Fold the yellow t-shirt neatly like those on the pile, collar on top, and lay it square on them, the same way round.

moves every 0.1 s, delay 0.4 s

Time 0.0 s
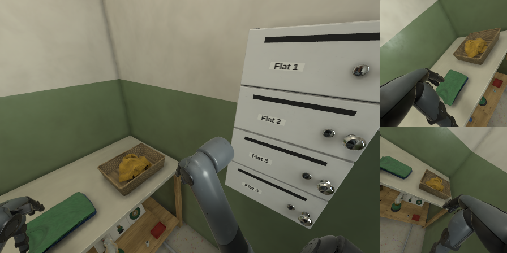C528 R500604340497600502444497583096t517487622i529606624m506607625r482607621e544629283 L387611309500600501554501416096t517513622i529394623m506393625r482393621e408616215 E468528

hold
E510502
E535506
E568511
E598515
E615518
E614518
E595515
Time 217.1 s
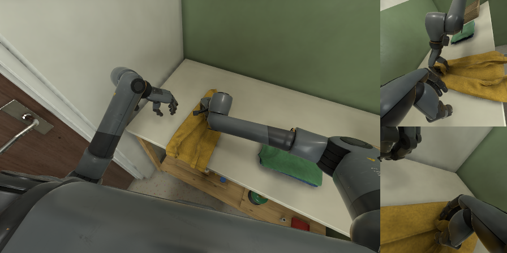C557 R519644360498600503482497598035t517521624i526573625m506573624r485572621e595584283 L476627351501600500406501467030t517477623i526430625m506430625r485430621e423614270 E511557

R513484503501502500500 L510500518501497498500i500498500
R523492506502504500500e513492494 L515500525501496497500r500499500
R528495507503504500500 L519501528501496498500
R529495508503504500500 L521500528502495498500e518497518
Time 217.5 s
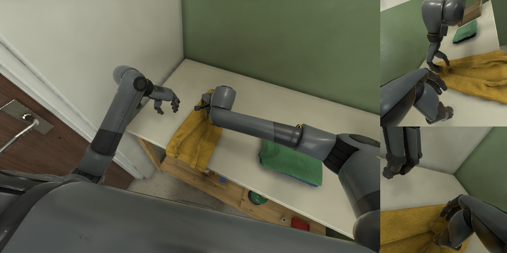C557 R520636360498600503482497598043t517517624i526577625m506577624r485577621e597581283 L478627354502600501406502466042t517482623i526424625m506424625r485424621e424613272 E511557

R528494507503504500500 L521500528502495497500
R528493506503504500500 L521500527502495497500
R527493505503504500500 L520500527502495497500
R525494506503504500500 L520500527502496497500
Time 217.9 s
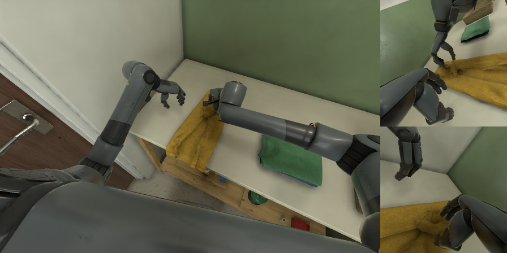C557 R530632363498600507487493599044t517516624i526577625m506578624r485578621e602578281 L485627365505600502408505461044t517483623i526423625m506422625r485422621e428612279 E511557

R522497507502504500500 L522501525502496498500
R518499508502503500500 L524502521502496498500
R516499509503503500500 L525504519502496498500
R516500510503504500500 L525504519502496498500
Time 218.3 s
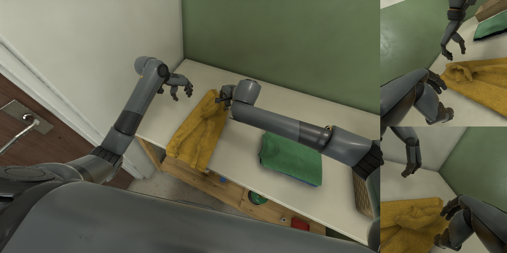C557 R540630366498599511492489599044t517516624i526577625m506578624r485578621e608576276 L493627376509600504411510455045t517483623i526423625m506422625r485422621e436610287 E511557

R516500509503504500500e503498498 L525505519502496498500
R515500509503503500500 L526505520502497498500
R516500509503503499500 L527504520502497498500e513488515
R514500508503503500500 L524503518502497498500
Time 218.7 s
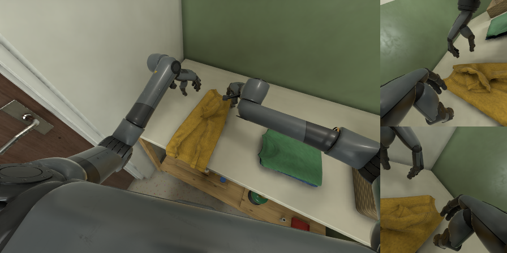C557 R549629370499599515498485599044t517516624i526577625m506578624r485578621e610576274 L504629387512599506415513450045t517483623i526423625m506422625r485422621e443607294 E511557

R509500505502502500500 L514502511
L505500503501499499500
hold
L499500499
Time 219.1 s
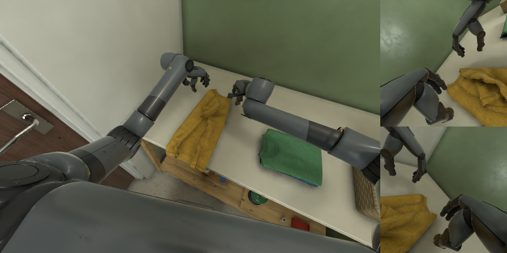C557 R556629374500598519503481598044t517516624i526577625m506578624r485578621e611575273 L515630397514599509418517446045t517484623i526423625m506422625r485422621e450602300 E511557

hold
hold
L500500500
L499500501
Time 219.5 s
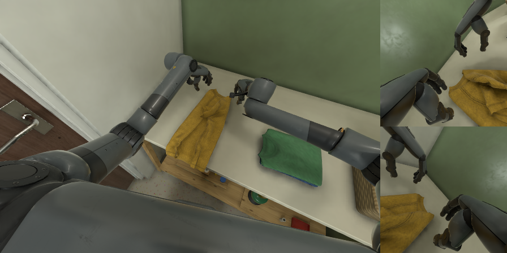C557 R558629376500598521504479598044t517516624i526577625m506578624r485578621e611576273 L518631399515598510419518445045t517484623i526423625m506422625r485422621e452600302 E511557

hold
hold
hold
R499499509498504502500t500502500i500499500m500499500r500495500 L499496505498496500500i500501500m500501500r500504500
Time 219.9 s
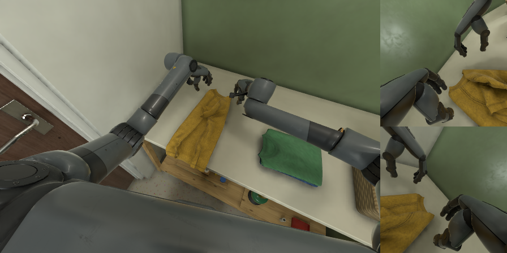C557 R557629375500598521504479598044t517516624i526577625m506578624r485578621e611576273 L518631398515598510419518445045t517484623i526423625m506422625r485422621e452601302 E511557

R499497519496508504500t501509499i500495499m500498500 L498493511495493500500t500492499i500504499m500502499
R498496524496509505500t500503500i500497500r500499500 L498492514494492500500t500498500i500502500m500502500r500502500
R498496523496508505500t500505500i500497500r500499500 L498491514495492500500t500495500i500502500r500502500
R498495523496509505500t501513498i499493499m500496499 L499490512496492500500t501487498i499508499m500505499
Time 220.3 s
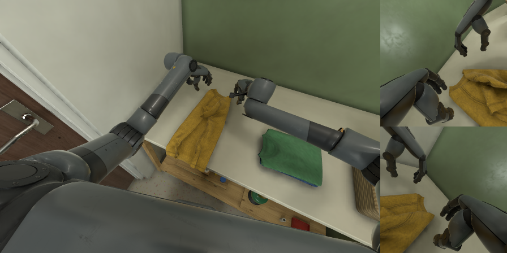C557 R557629376500598520505480598044t517516624i526577625m506578624r485578621e611576273 L518631399515598510419518444045t517484623i526423625m506422625r485422621e452600302 E511557

R498495523497509505500t499500500i500499500m500499500 L499490511495492500500t500499500i500501500m500501500e500485512
R497496523497509505500t500496500m500498500r500499500 L498492512495492500500t500491498i500506499m500504499e497483514
R497496521496508504500t499492501 L497492512495492500500t499507502i500497501m500500501
R498497513498505502500 L499495507t499506501
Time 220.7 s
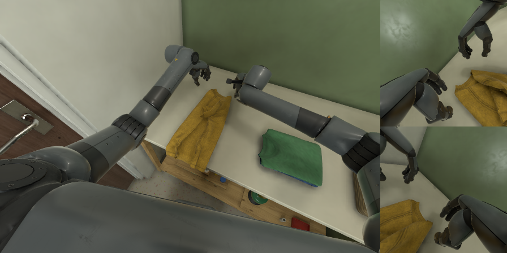C557 R556627386495599514519488597036t517522623i526574625m506576624r485575621e605576280 L516627405514599504427513433038t517479623i526426625m506424625r485426621e455596306 E511557

L500498502
Lt500503500
hold
hold
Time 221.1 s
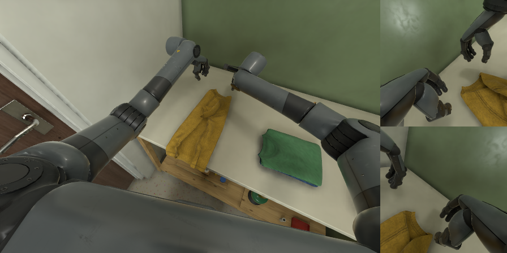C557 R555625396489599509531495595035t517521623i526573625m506573624r485573621e595574289 L516624409515599498435508425030t517474623i526429624m506427624r485427621e456589311 E511557

hold
R499500501
L500500500
hold
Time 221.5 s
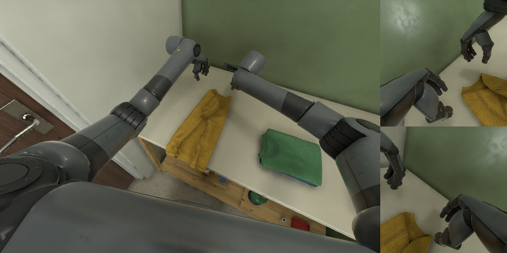C557 R555625396490599509532494595036t517521624i526573625m506573624r485573621e594574290 L516624410514599498435508425036t517479623i526427625m506427625r485427621e456589312 E511557

hold
R499501500
R500505500e501502501 L500504500e499504501
R500513499e501510501 L500512500e499513500
R500520500e500519500 L499521500e500520500
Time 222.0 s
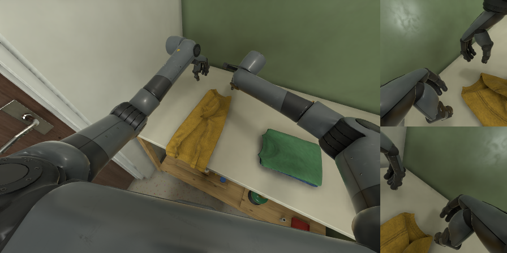C557 R555625396490599509532494595036t517521624i526573625m506573624r485573621e594574290 L516624410514599498435508425036t517479623i526427625m506427625r485427621e456589312 E511557

R500525500e499523500 L500526500e500522499
R500524500e499522500 L500524501e500521500
R500522500e499521500 L500522500e500521500
R500520500e500520500 L500520499e500521500
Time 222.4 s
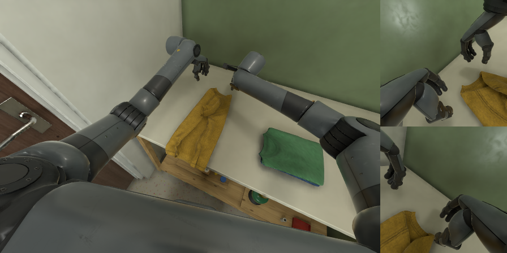C557 R554626396490599509532494595036t517521624i526573625m506573624r485573621e594572290 L516624410514599498435508425036t517479623i526427625m506427625r485427621e456587312 E511557

R500515500e501518500 L500515499e499520500
R500507500 L500507500
hold
hold
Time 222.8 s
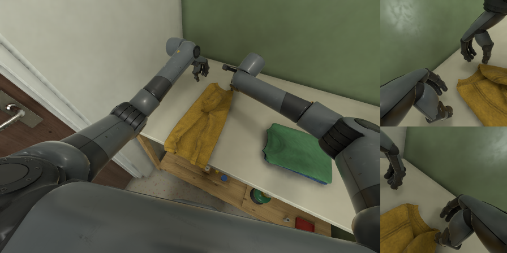C557 R554627396490599509532494595036t517521624i526573625m506573624r485573621e594573290 L516625410515599498435508425036t517479623i526427625m506427625r485427621e456588312 E511557

hold
hold
R501506499
R501511499
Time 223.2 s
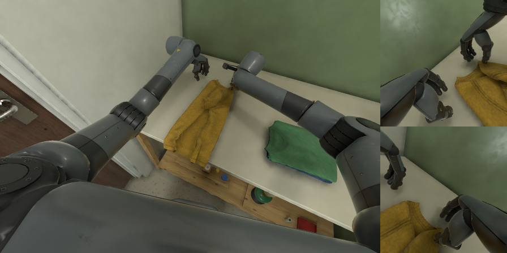C557 R554626396490599510532494595036t517521624i526573625m506573624r485573621e594574290 L516624410515599498435508425036t517479623i526427625m506427625r485427621e456589312 E511557

R501513499500500501500
R501513500
R501508500
hold
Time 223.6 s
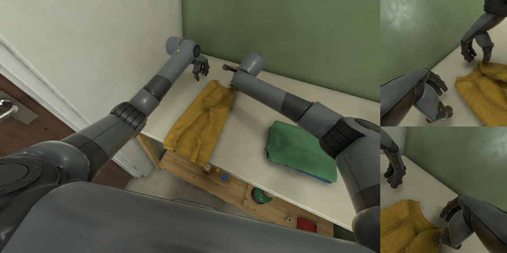C557 R555628396490599509532494595036t517521624i526573625m506573624r485573621e594574289 L516624410514599498435508425036t517479623i526427625m506427625r485427621e456589312 E511557

R500503500
hold
hold
R499496499499497499500t501500500
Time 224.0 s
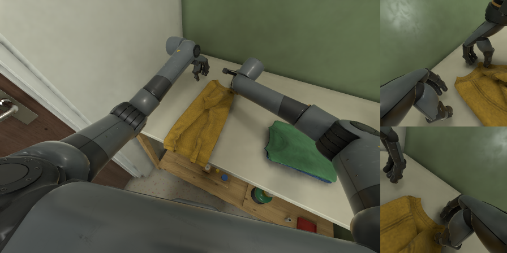C557 R555631396489599509532495595036t516520624i526573625m506573624r485573621e593576289 L516624410514599498435508425036t517479623i526427625m506427625r485427621e456589312 E511557

R498489498499494499500
R498484498500493499500
R498483497500493499500
R495489497500489498500
R492495497500485497500
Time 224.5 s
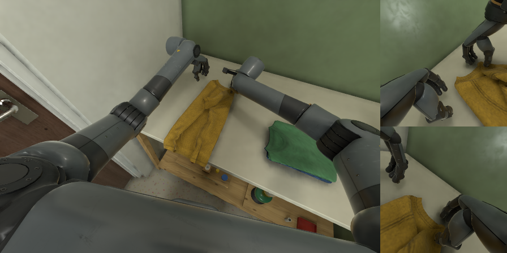C557 R555630396489599508530495595035t517521623i526573625m506573624r485573621e593576289 L516624410515599498435508425036t517479623i526427625m506427625r485427621e456589312 E511557

R490498497500483497500
R490497497499483498500
R489497496499483498500
R489497496500483497500
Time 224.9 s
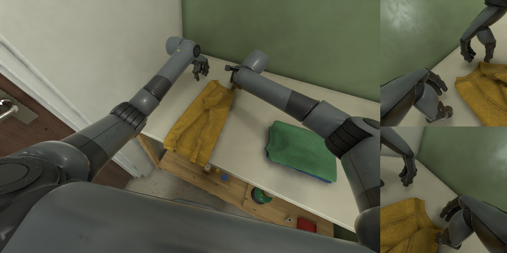C557 R553624394491599507514495599035t517521623i526573625m506573624r485573621e596573289 L516624410515599498435508425036t517479623i526427625m506427625r485427621e456589312 E511557

R490498497500483497500
R491499498499484498500
R494504498499489498500
R497509498500495499500
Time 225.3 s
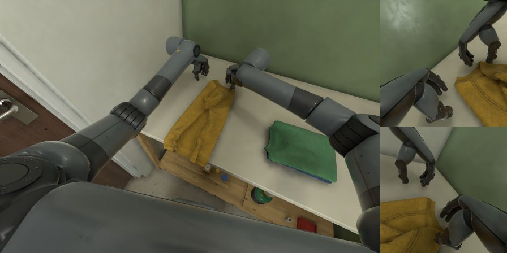C557 R549623392493600504488495599035t517521623i526573625m506573624r485573621e597570289 L516624410514599498435508425036t517479623i526427625m506427625r485427621e456589312 E511557

R499512498500498500500
R499512499500498499500e499502501
R498511500500498499500
R498510500500498500500
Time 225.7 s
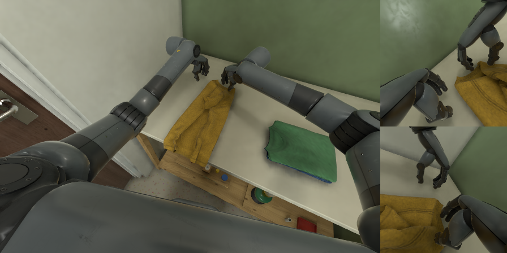C557 R546624391497600502468497595035t517521623i526573625m506573624r485573621e596569290 L516624410514599498435508425036t517479623i526427625m506427625r485427621e456589312 E511557

R499507499500499500500
hold
hold
hold
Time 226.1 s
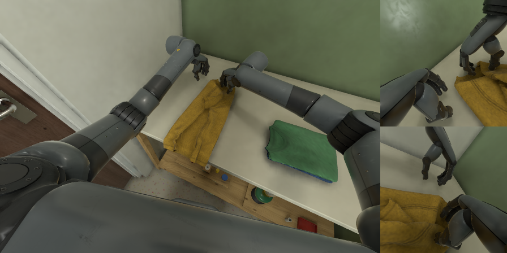C557 R546628390497600502465497594035t517521623i526573625m506573624r485573621e596569291 L516623410514599498435508425036t517479623i526427625m506427625r485427621e456588312 E511557

hold
R500498500t500505500i500495500m500496500r500495500
R500497500
Ri499495500m500496500
Rt499504500i499495500m500496500r500495500
Rt499503500i499495500m500496500r500495500
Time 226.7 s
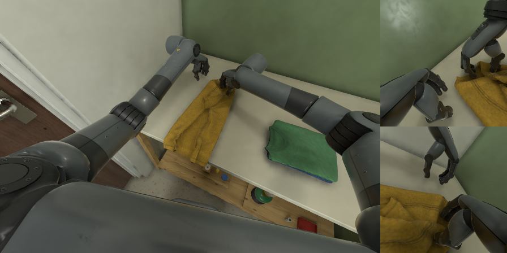C557 R546630390497600502465497594035t517521623i526573625m506573624r485573621e595570291 L516623410514599498435508425036t517479623i526427625m506427625r485427621e456588312 E511557

Rt500503500i499494500m500496500
Rt500504500i499494500m500496500r500495500
Rt500504500i499494500m500496500r500495500
Rt500504500i499494500m500496500
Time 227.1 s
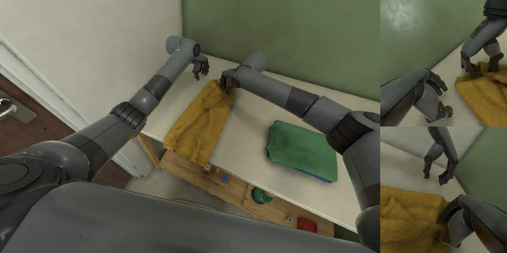C557 R546629390497600502465497594025t517526623i525567625m506569624r486568621e595570291 L516623410514599498435508425036t517479623i526427625m506427625r485427621e456588312 E511557

Rt500504500i499494500m500495500r500495500
Rt500504500i499494499m500495500r500495500
Rt500504500i499493499m500495500r500495500
Rt500504500i499494499m500495500r500495500
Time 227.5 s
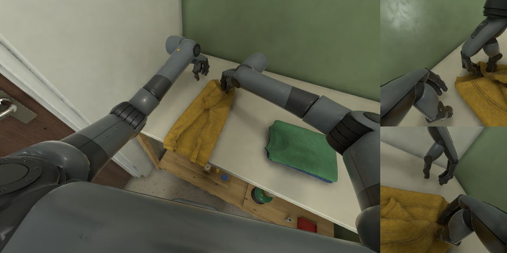C557 R546629390497600502465497594017t517529623i525561625m506564624r486563621e595570291 L516623410514599498435508425036t517479623i526427625m506427625r485427621e456588312 E511557

Rt500505500m500495500r500495500
Rt500505500i500496499m500495500r500495500
Rt500505500m500495500r500495500
Rt500506500m500495500r500496500
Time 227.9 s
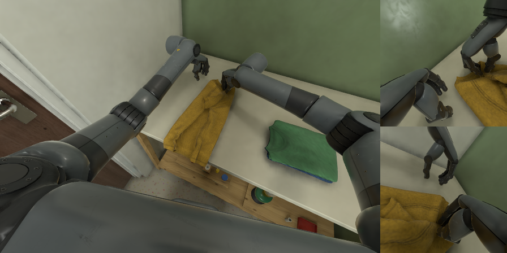C557 R546629390497600502465497594004t517534624i524553625m506558624r487556621e595570291 L516623410514599498435508425036t517479623i526427625m506427625r485427621e456588312 E511557

Rt500506500m500495500
Rt501508500
Rt501511497i500496499m500497499
Rt503522491i499488495m500494496
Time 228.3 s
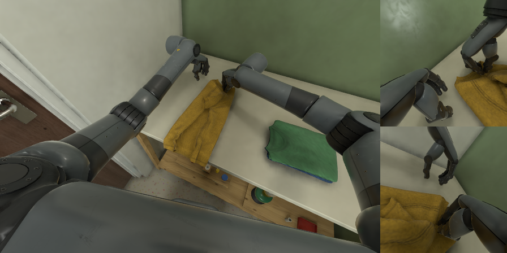C557 R546629390497600502465497594000t516538624i524549624m506552625r487550621e595570291 L516623410514599498435508425036t517479623i526427625m506427625r485427621e456588312 E511557

Rt505531485i498481492m500491495
Rt505530485i498480491m500491495
hold
hold
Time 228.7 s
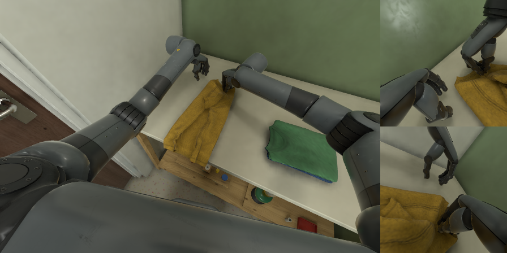C557 R546629390497600502465497594000t516540625i524550625m506549625r487548621e595570291 L516623410514599498435508425036t517479623i526427625m506427625r485427621e456588312 E511557

R500496500499500499500t505522489i499489495m500496497r500503501
R500490499497499499500t503499499i501505501m500514503r499514501
R500487498496499499500t502482501i502522501m500526502r498524501
R500486498496499499500t500474501i502525499m500526501r498524500
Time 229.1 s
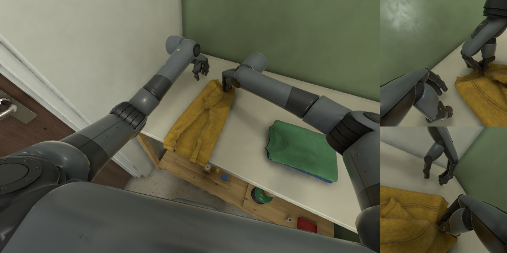C557 R546629390497600502465497594000t515545623i524549625m506547624r487548621e595570291 L516623410514599498435508425036t517479623i526427625m506427625r485427621e456588312 E511557

R500489498495498498500t501476501m500515499r499515499
R500495499492497497500t500483500i501512499m500510499r499509499
R499499499490497496500m500505499r500505499
R499500498490497496500
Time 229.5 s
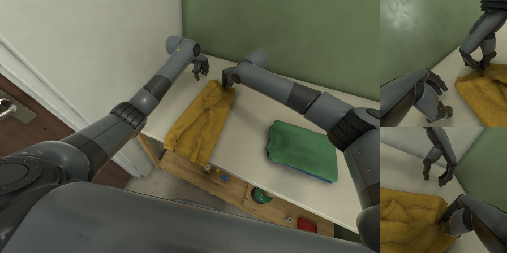C557 R546626390499600499464501593000t516543623i524556626m506558626r486560622e595567292 L516624410514599498435508425036t517479623i526427625m506427625r485427621e456588312 E511557

R499502498493497497500
R500505498
R501509498
R501509499
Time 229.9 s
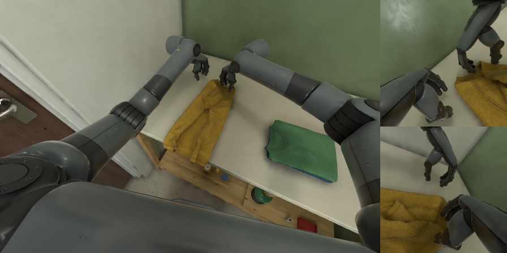C557 R546623389503599487461513591043t517518624i526577625m506577625r485577621e591564295 L516623410514599498435508425036t517479623i526427625m506427625r485427621e456588312 E511557

R500509500
R500508500
R500506500
hold
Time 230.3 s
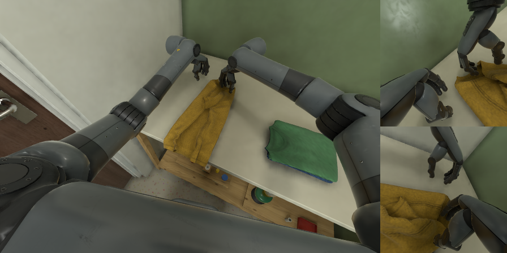C557 R546625388506598481459519589045t517516624i526578625m506578625r485578621e587564297 L516623410514599498435508425036t517479623i526427625m506427625r485427621e456588312 E511557

hold
hold
hold
Rt500506500i500497500m500497500r500497500
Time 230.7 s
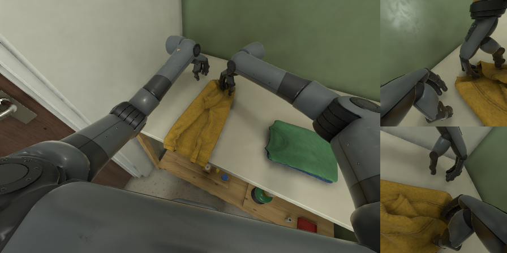C557 R546628388506598481459519589045t517516624i526578625m506578625r485578621e587565297 L516624410515599498435508425036t517479623i526427625m506427625r485427621e456588312 E511557

Rt500508500i500495500m500495500r500495500
Rm500495500
Rt500506500i500495500m500495500r500495500
Rt500505500i500495500m500495500r500495500
Rt500505500i500495500m500495500r500495500
Rt500504500i500495500m500495500r500495500
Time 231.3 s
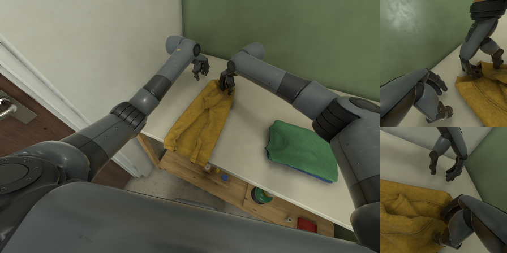C557 R546628388506598482459519589039t517520624i526576625m506576625r485576621e587565297 L516624410514599498435508425036t517479623i526427625m506427625r485427621e456588312 E511557

Rt500504500i500495500m500495500r500495500
Rt500505500i500495500m500495500r500495500
Rt500505500i500495500m500495500r500495500
Rt500505500i499495500m500495500r500495500
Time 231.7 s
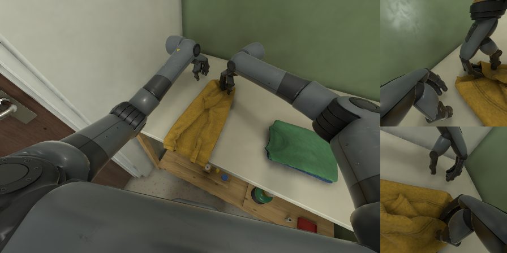C557 R546628388506598482459519589025t517527624i526569625m506569625r485569621e587565297 L516624410514599498435508425036t517479623i526427625m506427625r485427621e456588312 E511557

Rt500505500i499495500m500495500r500495500
Rt500505500i499494500m500495500r500495500
Rt500506500i499494500m500495500r500495500
Rt500506500i499494500m500495500r500495500
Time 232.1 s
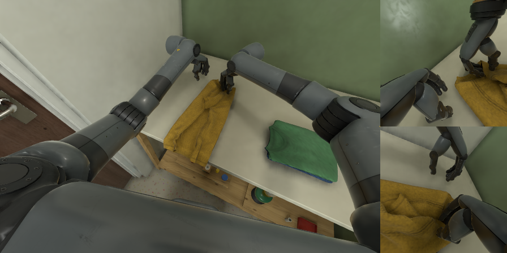C557 R546628388506598482459519589015t517532624i525564625m506563625r486564621e587565297 L516624410514599498435508425036t517479623i526427625m506427625r485427621e456588312 E511557

Rt500506500i499494500m500495500r500495500
Rt500506500i499494500m500494500r500495500
Rt500507499i499493498m500494499r500495500
Rm500493499r500495500
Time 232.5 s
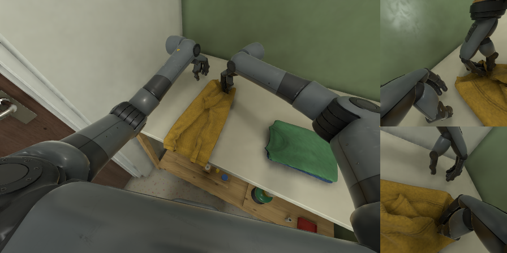C557 R546628388506598482459519589003t517538624i524557625m506557625r486558621e587565297 L516624410514599498435508425036t517479623i526427625m506427625r485427621e456588312 E511557

Rt501514496i499493498m500495498r500495500
Rt503526491i499490496m500492496
Rt505536485i499485493m500489494
Rt505535484
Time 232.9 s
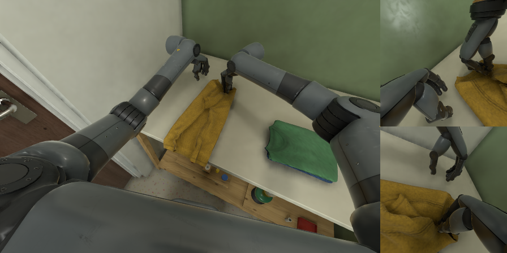C557 R546628388506598482459519589000t516540625i524551625m506554626r487552621e587565297 L516624410514599498435508425036t517479623i526427625m506427625r485427621e456588312 E511557

Ri499484492
R501501499
R504501497m500487493
R507501496
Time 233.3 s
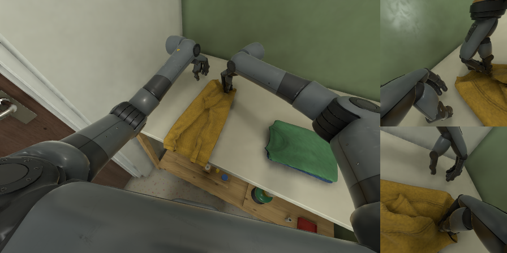C557 R546628388506598482459519589000t516543625i524548624m506554627r487547621e587565297 L516623410514599498435508425036t517479623i526427625m506427625r485427621e456588312 E511557

R508501495
R508501495
R508501495e508497496
R508501496
R508500496
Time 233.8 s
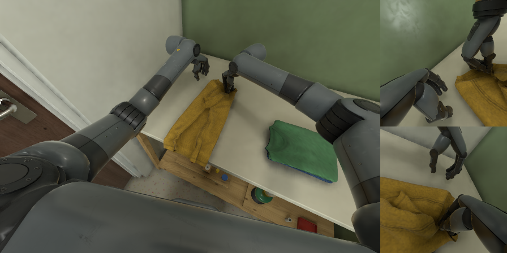C557 R548629387506598482459519589000t515545624i524549624m506555627r487547621e588565296 L516623410515599498435508425036t517479623i526427625m506427625r485427621e456588312 E511557

R507500495
R508500495t507527487
R507500496
R504500498
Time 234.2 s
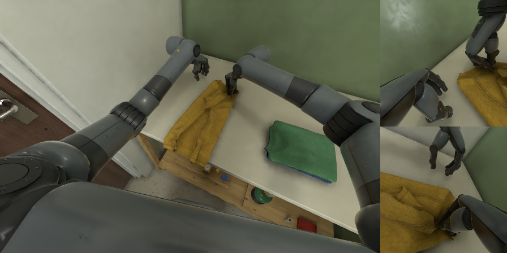C557 R552630385506598482459519589000t514549623i524548624m506552626r487547621e592565294 L516624410515599498435508425036t517479623i526427625m506427625r485427621e456588312 E511557

R502500499
hold
hold
R500495499501501500500t507525488i499485493m500490494r500501500
